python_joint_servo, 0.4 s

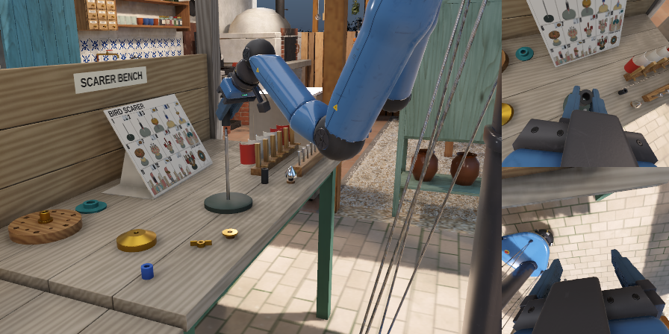R joints 72 27 79 0 -106 -72, 242 -703 126, 0 0 -100, 0 -100 0, 94. L joints -38 21 103 -3 -79 3, 564 -151 268, 58 -40 -71, -56 -83 0, 22. Torso joints 739. Base. Camera 77 982 464, 33 -90 -27, -94 -34 -2
right.servo_j([1.250, 0.474, 1.377, 0.000, -1.851, -1.250])
right.gripper.move(0.094)
left.servo_j([-0.665, 0.373, 1.793, -0.048, -1.384, 0.059])
left.gripper.move(0.022)
torso.move(0.739)
base.move(0.000, 0.000, 0.000)

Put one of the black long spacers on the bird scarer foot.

left.servo_j([-0.666, 0.365, 1.786, -0.049, -1.369, 0.060])
left.gripper.move(0.012)
